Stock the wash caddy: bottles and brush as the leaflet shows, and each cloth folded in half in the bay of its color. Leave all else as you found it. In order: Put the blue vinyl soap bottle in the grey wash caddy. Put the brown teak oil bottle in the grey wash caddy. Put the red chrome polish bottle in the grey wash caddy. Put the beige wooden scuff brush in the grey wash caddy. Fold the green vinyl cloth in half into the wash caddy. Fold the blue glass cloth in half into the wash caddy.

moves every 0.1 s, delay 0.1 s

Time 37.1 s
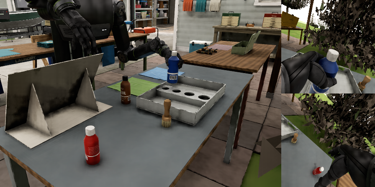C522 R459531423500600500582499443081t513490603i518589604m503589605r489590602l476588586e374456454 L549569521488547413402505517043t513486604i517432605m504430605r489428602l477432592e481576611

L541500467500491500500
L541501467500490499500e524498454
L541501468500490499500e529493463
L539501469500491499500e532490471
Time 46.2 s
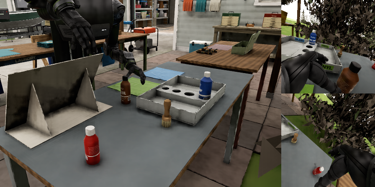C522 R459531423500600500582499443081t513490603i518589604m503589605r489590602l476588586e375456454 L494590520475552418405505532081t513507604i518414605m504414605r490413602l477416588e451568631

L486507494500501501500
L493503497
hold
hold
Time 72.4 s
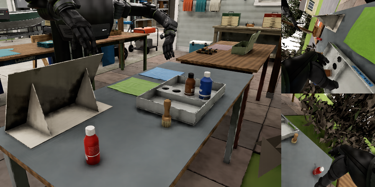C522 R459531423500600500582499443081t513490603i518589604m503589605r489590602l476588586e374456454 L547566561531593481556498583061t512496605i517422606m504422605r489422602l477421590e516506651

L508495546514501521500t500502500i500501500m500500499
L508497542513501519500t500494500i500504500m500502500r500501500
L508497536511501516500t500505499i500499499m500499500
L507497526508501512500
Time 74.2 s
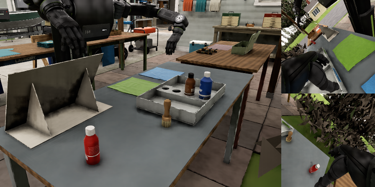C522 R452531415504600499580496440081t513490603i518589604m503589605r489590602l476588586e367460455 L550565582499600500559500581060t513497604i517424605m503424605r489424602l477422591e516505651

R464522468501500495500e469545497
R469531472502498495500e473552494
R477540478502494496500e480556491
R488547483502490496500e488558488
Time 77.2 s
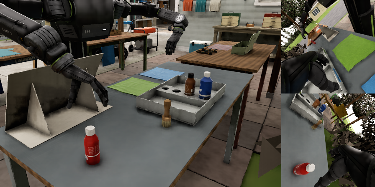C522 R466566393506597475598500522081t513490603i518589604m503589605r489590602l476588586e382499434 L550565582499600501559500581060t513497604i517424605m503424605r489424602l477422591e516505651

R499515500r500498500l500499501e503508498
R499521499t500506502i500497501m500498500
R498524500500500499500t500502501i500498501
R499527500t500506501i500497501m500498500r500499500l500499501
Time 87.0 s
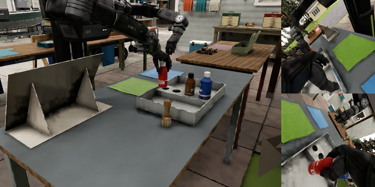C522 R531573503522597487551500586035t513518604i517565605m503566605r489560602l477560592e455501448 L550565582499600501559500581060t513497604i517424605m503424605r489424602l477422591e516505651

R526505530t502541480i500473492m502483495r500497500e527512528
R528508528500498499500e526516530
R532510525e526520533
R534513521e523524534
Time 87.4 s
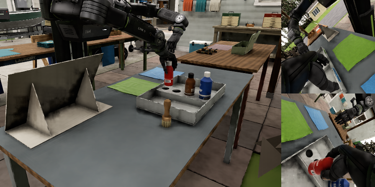C522 R539575514523597488547500588035t511518604i520565606m504567605r489561602l477560592e464504457 L550565582499600501559500581060t513497604i517424605m503424605r489424602l477422591e516505651

R529514514t507541481i497475492r501495499e519524530
R521515508e512521523
R512513503
R505510500
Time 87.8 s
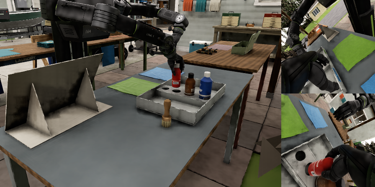C522 R550580520523597489547499588035t509517604i520564605m505567605r489561603l477560592e471512467 L550565582499600501559500581060t513497604i517424605m503424605r489424602l477422591e516505651

R501506498t508542480
hold
hold
hold
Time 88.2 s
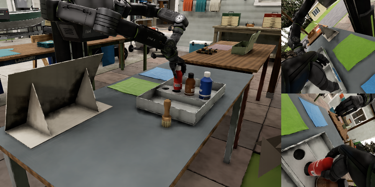C522 R551583520523597489547499588035t511517604i520564606m505567605r489560602l477560592e471515469 L550565582499600501559500581060t513497604i517424605m503424605r489424602l477422591e516504651

hold
Rt508542480
R498498499
hold
R498498499
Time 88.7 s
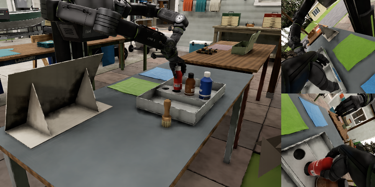C522 R551583520523597488547499588035t513517605i519564605m505566605r489559602l477560592e471515469 L550565582499600501559500581060t513497604i517424605m503424605r489424602l477422591e516504651

hold
hold
hold
R498499499501500501500
R497499499501500503500
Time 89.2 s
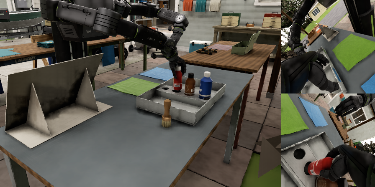C522 R551583519523597489547499588035t514517605i519564605m505566605r489558602l477560592e471515469 L550565582499600501559500581060t513497604i517424605m503424605r489424602l477422591e516504651

R497500499502500504500
R497501499
R497503499501500503500
R497506499
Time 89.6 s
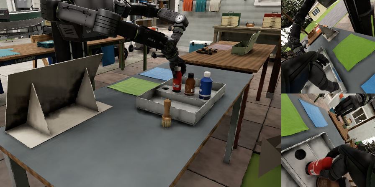C522 R551583519520597490547499588035t514517605i519564605m505566605r489558602l477560592e471516469 L550565582499600501559500581060t513497604i517424605m503424605r489424602l477422591e516504651

R497509500
R497511500
R498511500
R499512500
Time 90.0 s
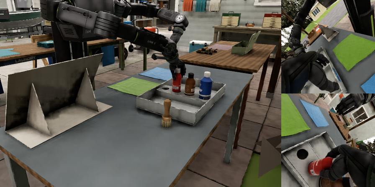C522 R550587519518598490547500588035t514517605i519564605m504566605r489558602l477560592e471519471 L550565582499600501559500581060t513497604i517424605m503424605r489424602l477422591e516504651

R500512500
R500512500
R499511500e498516506
R499510500
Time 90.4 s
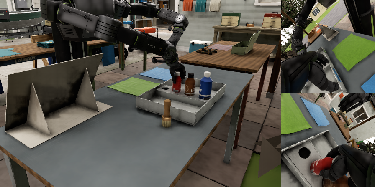C522 R551591519518598490547500588035t514517605i519564605m504566605r489558602l477560592e471521472 L550565582499600501559500581060t513497604i517424605m503424605r489424602l477422591e516504651

R498508500
R498506500i497474491m500484495e498511504
Re498510503
R498501500
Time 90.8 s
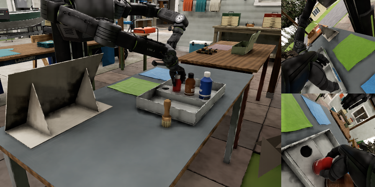C522 R551594519518598490547500588035t514517605i518565605m504566605r489558602l477560592e471526473 L550565582499600501559500581060t513497604i517424605m503424605r489424602l477422591e516504651

hold
Rt503543479i501474492r501499500
hold
hold
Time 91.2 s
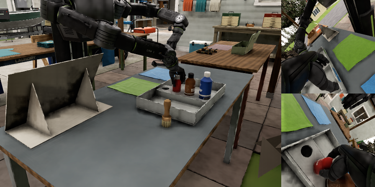C522 R551594519518598490547500588035t515517605i518565605m504565605r489558602l477560592e470527473 L550565582499600501559500581060t513497604i517424605m503424605r489424602l477422591e516504651

Rt500524493i499486497m500492498r500499500
Rt501500500i499500500m499500500
Rt500499500i499501500m500501500r500501500l500501500
Rt500499500i499501500m500501500r500502500l500502500
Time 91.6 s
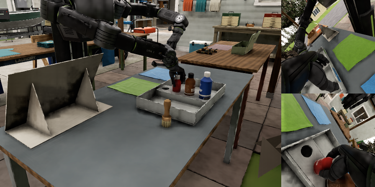C522 R551594519518598490547500588038t515515605i518566605m503566605r489558602l477560592e470527473 L550565582499600501559500581060t513497604i517424605m503424605r489424602l477422591e516504651

Rt500499500i499502500m500502500r500503500l500503500
hold
Rt499490499i500508500m500508500r500511500l500510500
Rt498492499i500507500m500506500l501508500
Rt498495500i501503500m500503500
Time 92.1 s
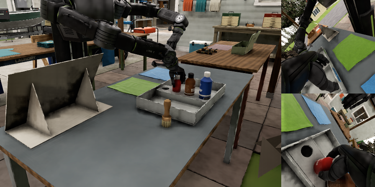C522 R551595519518598490547500588050t515509604i517572606m503572605r489567603l476568592e470527473 L550565582499600501559500581060t513497604i517424605m503424605r489424602l477422591e516505651

Rt498500500i501498500m500498500l500503500
Rt499494500i500504500m500505500r500508500l500508499
Rm500505500
Rt500495500i500504500m500504500
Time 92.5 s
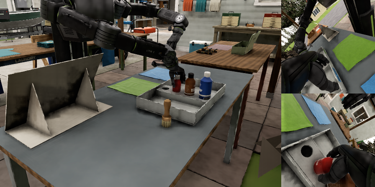C522 R551595519518598490547500588059t513504604i518575606m503576605r489575603l477576591e470527473 L550565582499600501559500581060t513497604i517424605m503424605r489424602l477422591e516504651

Rl500502499
hold
hold
R498496500
R498491501
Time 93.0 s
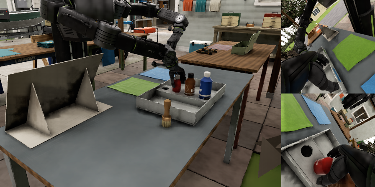C522 R551594519518598490547500588065t513500604i518578606m503578605r489578603l477579590e470527473 L550565582499600501559500581060t513497604i517424605m503424605r489424602l477422591e516504651

R497484502
R495477502
R495470501
R493465500
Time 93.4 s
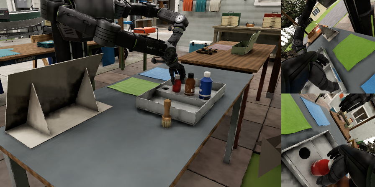C522 R550590520518598490547500588065t513500604i518578606m503578605r489578603l477579590e470525472 L550565582499600500559500581060t513497604i517424605m503424605r489424602l477422591e516504651

R490458500
R486455498e495470481
R486461496e493474482
R489471493e495480487
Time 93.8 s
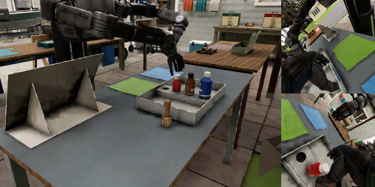C522 R548576519519598490547500588065t513500604i518578606m503578605r489578603l477579590e469517466 L550565582499600500559500581060t513497604i517424605m503424605r489424602l477422591e516504651

R491482488501501500500
R492488482501502500500
R490493475500504500500
R489495470500505500500
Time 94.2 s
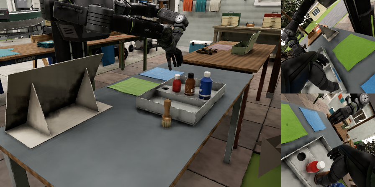C522 R545570514519598490549499587065t513500604i518578606m503578605r489578603l477579590e465511459 L550565582499600500559500581060t513497604i517424605m503424605r489424602l477422591e516504651

R487497465499506499500
R487497461499506499500
R486497457499507499500e477495477
R486495455500507499500e477495478
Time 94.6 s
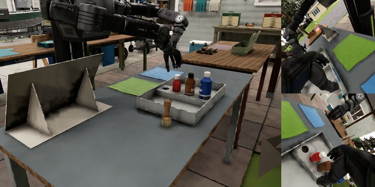C522 R542569504519597488554500584065t513500604i518578606m503578605r489578603l477579590e460510454 L550565582499600500559500581060t513497604i517424605m503424605r489424602l477422591e516504651

R485495454500508500500e474495478
R484494454499508499500e474494479
R484495455499508499500e474497481
R486496455499507499500e475497483
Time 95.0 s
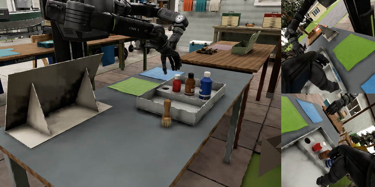C522 R537567487519597486562499578065t513500604i518578606m503578605r489578603l477579590e450508444 L550565582499600500559500581060t513497604i517424605m503424605r489424602l477422591e516505651

R487499457500507500500e477501486
R489502459499506500500t500502500i500501500r500499500l500499501e481501489
R490505461499506500500t500501500i500499500m500499500l500498501e483504491
R492507462499506499500t500502500i500498500m500498500r500498500e484503492
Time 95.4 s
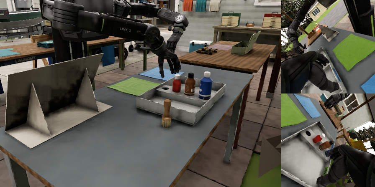C522 R533568473518597484567500574064t513501604i518578606m503577605r489578603l477578590e442508440 L550565582499600500559500581060t513497604i517424605m503424605r489424602l477422591e516504651

R492508462500507499500t500506501l500499500
R492509463499506499500t500502500m500498500l500499500
R492511463499506499500t500504500i500499500r500498500
R492513464499506499500t500510500i500495500m500497500l500499501
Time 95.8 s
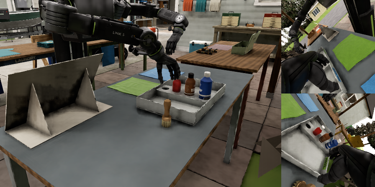C522 R531571461518597482572499569058t513505605i518576606m503575605r489576603l477577591e438510437 L550565582499600500559500581060t513497604i517424605m503424605r489424602l477422591e516505651

R494513466500506499500t500501500i500500499m500499500
R496510471500505500500t500497500i500499500m500499500r500499500
R497507478
R497504485499502500500
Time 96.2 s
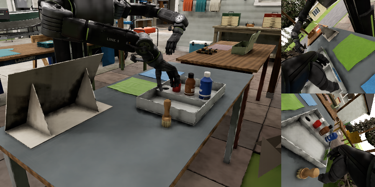C522 R530575451517597481576499565055t513507605i518574605m503574605r489575603l477576591e435512437 L550565582499600501559500581060t513497604i517424605m503424605r489424602l477422591e516505651

R497502492
hold
hold
hold
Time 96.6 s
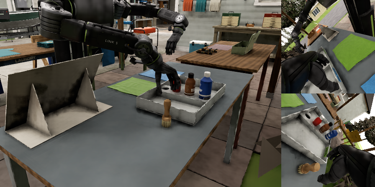C522 R530576448517597480577499564056t513505605i518573606m503574605r489574603l477576591e434513436 L550565582499600501559500581060t513497604i517424605m503424605r489424602l477422591e516505651

hold
hold
hold
R499500501
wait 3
R498501500
R498503500
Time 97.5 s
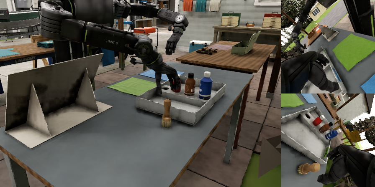C522 R530576449517597480577499564056t513505605i518573606m503574605r489574603l477576591e435513436 L550565582499600501559500581060t513497604i517424605m503424605r489424602l477422591e516505651

R498507500
R499512499i500501500r500499500l500499500
R499516499t500504500i500498500m500499500
R499519498t500501500i500499500m500498500r500499500l500499500
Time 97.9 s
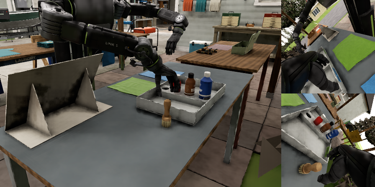C522 R530579449517597480577499564056t513505605i518574606m503574605r489574602l477575592e435515437 L550565582499600501559500581060t513497604i517424605m503424605r489424602l477422591e516505651

R499520498t500504500i500498500r500499500e505509504
R499521499t500512499i500494500m500496500r500497500l500498500
R499520499t500502500i500499500m500499500
R499520500t500508499i500495499m500496499r500497500l500498500
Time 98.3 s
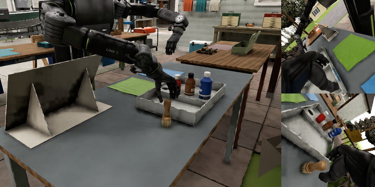C522 R530586448517597480577499564043t513514604i518569606m503570605r489571602l477572592e436519438 L550565582499600501559500581060t513497604i517424605m503424605r489424602l477422591e516505651

R498518500t500496500i500500499m500499500
R498515501i500499500m500499500l500499500
R498511501i500501500
R499507501
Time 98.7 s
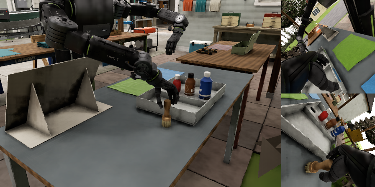C522 R530592448517597480577499564045t513511604i518568605m503569605r489570603l477571592e437522439 L550565582499600501559500581060t513497604i517424605m503424605r489424602l477422591e516505651

hold
hold
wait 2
Rt500504500i500496500m500495500r500495500l500495500
Rt500511499i500494500m500497500
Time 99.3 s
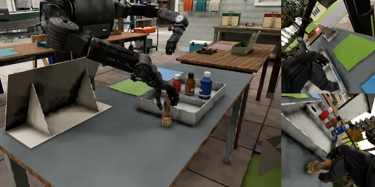C522 R530593448517597480577499564046t513510604i518568605m503569605r489570603l477571592e437523440 L550565582499600501559500581060t513497604i517424605m503424605r489424602l477422591e516505651

Rt500502500i500498500r500498500l500499500
Rt500506499i500497500m500498500r500499500l500499500
Rt501516497i500491499m500494499r500495500l500495500
Rt500502500i500496500m500495500l500495500
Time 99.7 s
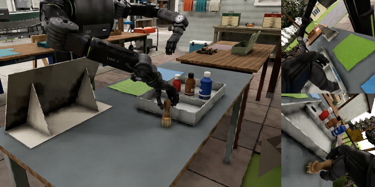C522 R530593448517597480577499564036t513516604i518564605m503565605r489566603l477567592e437523440 L550565582499600501559500581060t513497604i517424605m503424605r489424602l477422591e516505651

Rt500504500i500497500
Rt501510498i500494499m500497500r500495500l500496500
Rt502522492i500488497m500493498r500495500l500495500
Rt502525490i499486496m500492497
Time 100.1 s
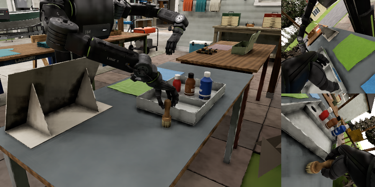C522 R530593448517597480577499564022t513525603i518558605m503561605r489559603l477561592e437523440 L550565582499600501559500581060t513497604i517424605m503424605r489424602l477422591e516505651

Ri499485496m500491497
Rt502523490i499484495m501488496r500497500l500497500
Rt502522491
Rt502520492i499486496m501488497
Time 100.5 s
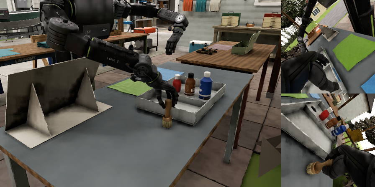C522 R530593448517597480577499564018t513528603i518557605m503561605r489555603l477556592e437523440 L550565582499600501559500581060t513497604i517424605m503424605r489424602l477422591e516505651

Rt501518493i499488497m501489497
Rt501516494i499490497m501491497
Rt501518493i499489497m501490497
Rt503527487i499483494m501487495
Rt503529485
Rt503531484i499480493m501485495r501494498l500498500
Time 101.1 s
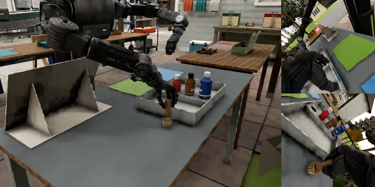C522 R530593448517597480577499564018t513527603i518556605m502560605r489554603l477555592e437523440 L550565582499600501559500581060t513497604i517424605m503424605r489424602l477422591e516505651

Rt503531484m502484495
Rt503532483m502484494
Rt504533482i497481492
hold
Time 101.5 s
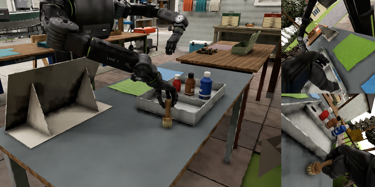C522 R530593448517597480577499564017t513527603i520554605m503560606r490553602l477554592e437523440 L550565582499600501559500581060t513497604i517424605m503424605r489424602l477422591e516505651

Rt504535481m501484494r500495498
Rt504536480i500480492
R499498500
R499495500t502534480m500484494
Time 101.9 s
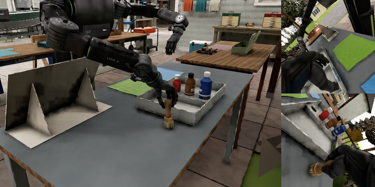C522 R530593448517597480577499564012t516530603i519551604m504559606r489552602l477553592e437523440 L550565582499600501559500581060t513497604i517424605m503424605r489424602l477422591e516505651

R499492501t501533480i497484493m501480492r501495498l500498500
R498489501t502524485i497486494m500490497l500496500
R498487501t504518488i498483493l500496500
R498487500t500486507i502503502m499505504r500502502
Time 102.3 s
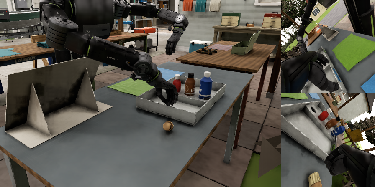C522 R530591449517597480577499564000t513545597i514549604m504546601r490547600l476551592e437521439 L550565582499600501559500581060t513497604i517424605m503424605r489424602l477422591e516505651

R499488500t500490507i503499501m500501503r500499502l501495500
R499492500i500498501m500500503l501495500
R499494500t500499502i500496500m500497501r500496500
Rt500501501i500495500m500495500r500495500l500498500
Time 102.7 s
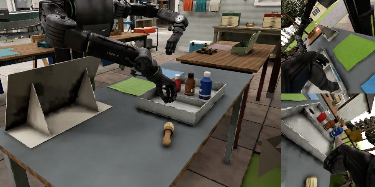C522 R530587449517596480577499564000t513536604i518548605m503547605r490547602l477546592e436520438 L550565582499600501559500581060t513497604i517424605m503424605r489424602l477422591e516505651

Ri500495500
Rt502515494i499492497m500496498
Rt504530484i498484492m501492496
Rt506536476i498480488m501490494
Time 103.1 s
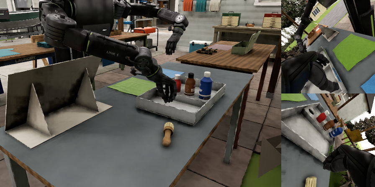C522 R530587449517597480577499564000t512537605i518544606m503543605r490542602l477544592e436519438 L550565582499600501559500581060t513497604i517424605m503424605r489424602l477422591e516505651

Rt507536474i497477487m501489494
Rt507532475i497479488
R497499499t507531476i497480489 B500500501
R496499497500501500500 B500500503
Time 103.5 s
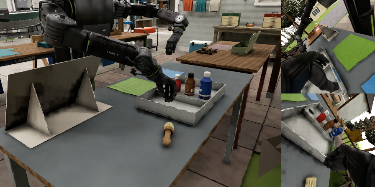C522 R530587449517597480577499564000t512546601i518542604m503543605r490542602l477544592e436519438 L550565582499600501559500581060t513497604i517424605m503424605r489424602l477422591e516505651

R493499496500502500500 B500500505
R491499494 B501500508
R489499493500502499500 B501500510
R487499490500503499500e490496495 B501500512
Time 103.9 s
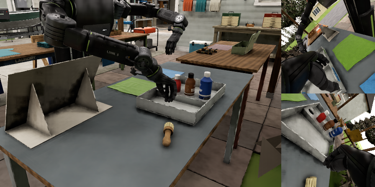C522 R530587449517597480577499564000t512546601i518541604m503543605r490542602l477544592e436519438 L550565584499600500558500582060t513497604i517424605m503424605r489424602l477422591e515505652

R485500488500504500500 B501500513
R483499487500504500500 B501500516
R481500485500504500500 B501500518
R479499484501504500500 B501499519
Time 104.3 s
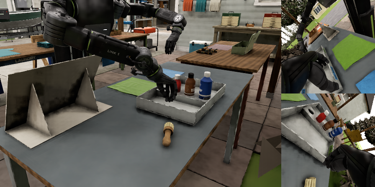C522 R531587449518596480577499564000t512546601i518541604m503543605r490542602l477544592e438517436 L549565589499600500554500584060t513497604i517424605m503424605r489424602l477422591e511505657

R477499482501505500500 B501499520
R476499481500506500500 B501500522
R475500480500506500500 B501500523
R474499481500506500500 B502500524
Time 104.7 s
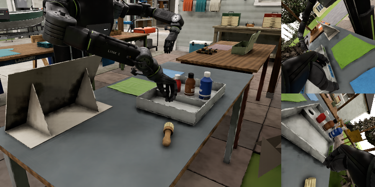C522 R531586449518596481577499564000t512546601i518541604m503543605r490542602l477544592e438517433 L547565596499600500549500587060t513497604i517424605m503424605r489424602l477422591e505505662

R473500480500506500500e476495492 B502500524
R473499478500506500500e476493492 B502500525
R473500478500506500500e476493492 B501500525
R471499478500507500500 B501499526
